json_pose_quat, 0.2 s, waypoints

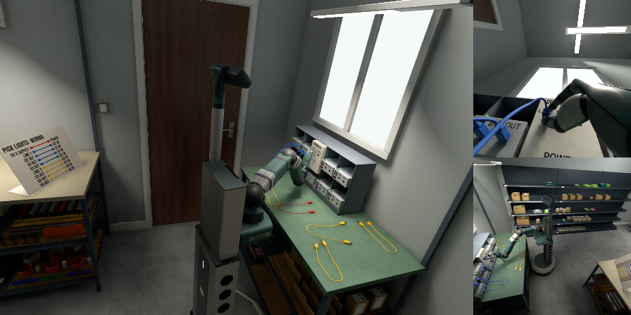R 741 369 269, 84 53 16, -7 -17 98, 3, tips 14 33 124, 16 58 127, 6 45 63. Base. Camera -506 -831 918, 44 79 -41, 89 -45 10
{"arm": {"position": [0.741, 0.369, 0.269], "rotation": [0.330, 0.344, 0.552, 0.684], "gripper": 0.003, "thumb": [0.014, 0.033, 0.124], "index": [0.016, 0.058, 0.127], "middle": [0.006, 0.045, 0.063]}, "base": [0.000, 0.000, 0.000]}

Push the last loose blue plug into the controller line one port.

{"arm": {"position": [0.730, 0.361, 0.267], "rotation": [0.330, 0.343, 0.552, 0.685], "gripper": 0.012, "thumb": [0.015, 0.025, 0.123], "index": [0.015, 0.066, 0.125], "middle": [0.006, 0.044, 0.065]}}
